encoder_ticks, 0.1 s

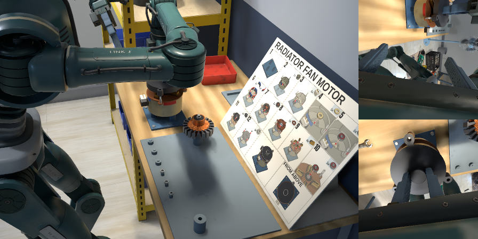R joints 87 11 -86 98 -93 94 -92, 394 30 148, 0 0 -100, -1 -100 0, 30. L joints 127 113 -131 134 -59 64 -172, 290 247 178, 19 -79 -59, -24 -62 75, 110. Torso joints 429. Base. Camera 139 -965 711, 24 78 -57, 96 -29 1
3037,2171,1065,3165,991,3112,1001,30,3499,3338,556,3573,1373,2771,88,110,429,0,0,2048

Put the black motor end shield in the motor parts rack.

3046,2170,1074,3161,1002,3122,999,11,3499,3338,556,3573,1373,2771,88,110,429,0,0,2048
